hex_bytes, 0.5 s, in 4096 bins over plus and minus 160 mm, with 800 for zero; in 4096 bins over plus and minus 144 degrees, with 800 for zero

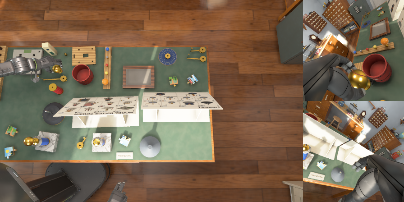R -146 918 -209, 0 100 0, 40 0 92, 72, tips 13 -4 105, 20 81 106, 6 82 105, -8 34 55, -18 33 50. L -537 1100 406, 0 100 1, -78 0 -63, 41, tips 14 -13 105, 20 -67 105, 5 -67 105, -8 -36 47, -18 -35 43. Base. Camera 2115, 0 98 20, 100 0 0

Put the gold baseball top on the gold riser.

8008008008008008001AE800800800800800800800800800800800800800800800CC486E5A47FF7F9919ABC7F4801801800800800800800800800800800800800800800800800
